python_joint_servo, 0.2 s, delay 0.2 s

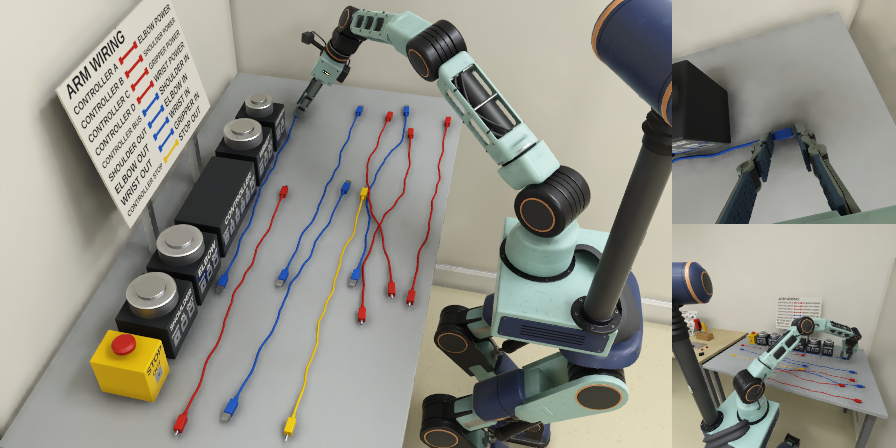R joints 30 53 -24 63 51 54 -69, 641 -421 31, 50 2 -87, 3 -100 0, 36. Torso joints 206. Base. Camera 188 1059 1055, 17 -71 -68, -97 -24 0
arm.servo_j([0.519, 0.925, -0.425, 1.093, 0.888, 0.944, -1.209])
arm.gripper.move(0.036)
torso.move(0.206)
base.move(0.000, 0.000, 0.000)

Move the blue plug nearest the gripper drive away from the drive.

arm.servo_j([0.518, 0.928, -0.422, 1.095, 0.891, 0.939, -1.210])
arm.gripper.move(0.026)
